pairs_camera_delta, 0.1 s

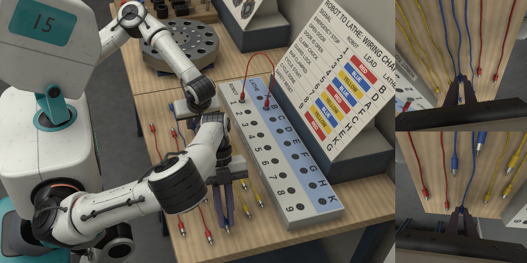R 73 230 1107, 12 95 29, 98 -17 14, 14. L -16 -24 1373, -10 33 94, -97 20 -17, 14. Base. Camera 973, 0 -72 -69

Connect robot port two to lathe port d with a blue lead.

R: position x=+3 y=-28 z=-8 rotation rx=+7.5 ry=+3.6 rz=+1.3 grip=-14 | L: position x=+5 y=-20 z=-16 rotation rx=-5.5 ry=+0.9 rz=-6.7 grip=-13
